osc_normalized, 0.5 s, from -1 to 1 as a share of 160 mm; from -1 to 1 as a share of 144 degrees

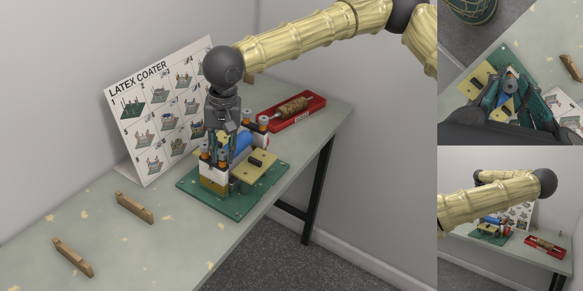R 693 -284 177, 0 0 -100, 95 30 0, 25. Base. Camera 432 397 792, 29 -72 -63, -93 -37 0

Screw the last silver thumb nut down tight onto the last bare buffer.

[0.000, 0.000, 0.000, 0.002, -0.001, -0.382, 1.00, 0.000, 0.000, 0.000]
